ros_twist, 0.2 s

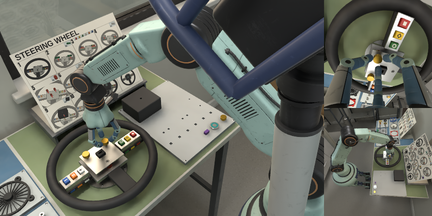R 516 155 96, 0 1 -100, -95 30 0, 28, tips 0 -22 146, 19 11 146, -18 11 147. Base. Camera -84 494 823, 51 -53 -68, -75 -66 -5

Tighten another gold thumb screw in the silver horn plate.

twist: {linear: {x: 0.000, y: 0.000, z: -0.002}, angular: {x: 0.00, y: -0.01, z: 0.97}}
gripper: {position: 0.028}
thumb: {thumb_x: 0.000, thumb_y: 0.000, thumb_z: 0.000}
index: {index_x: 0.000, index_y: 0.000, index_z: 0.000}
middle: {middle_x: 0.000, middle_y: 0.000, middle_z: 0.000}
cmd_vel: {linear: {x: 0.000, y: 0.000}, angular: {z: 0.00}}
